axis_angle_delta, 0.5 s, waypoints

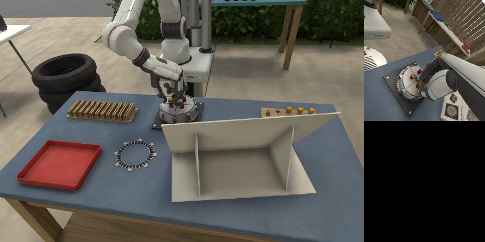R 551 83 111, 1 1 -100, -41 91 0, 20, tips 21 46 177, 34 88 178, 9 87 178, -14 57 94, -30 55 85. Base. Camera 1304 315 636, -75 -19 -64, -19 98 -7

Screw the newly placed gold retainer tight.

position: 0.0 0.0 -0.5; rotation: -0.07 0.20 0.98 8.3; thumb: 0.0 0.0 0.0; index: 0.0 0.0 0.0; middle: 0.0 0.0 0.0; ring: 0.0 0.0 -0.1; little: 0.0 0.0 0.0
base: 0.0 0.0 0.0
